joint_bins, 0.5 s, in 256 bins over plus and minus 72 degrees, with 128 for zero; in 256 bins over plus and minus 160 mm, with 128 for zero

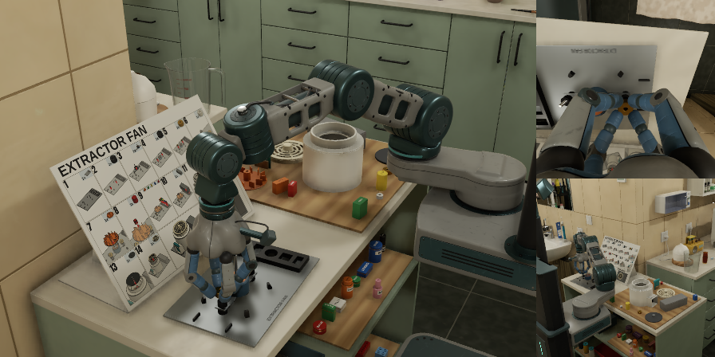R joints -9 -63 56 50 1 74 22, 394 520 64, 0 0 -100, 65 76 0, 19, tips 0 -19 156, 18 0 157, 0 19 157, -19 0 157. Torso joints 520. Base. Camera -175 1286 797, 46 -75 -47, -86 -51 -1

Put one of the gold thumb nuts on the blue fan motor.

128 127 128 129 128 127 128 7 128 128 128 128 128 128 128 128 128 128 128 128 128 128 128 128
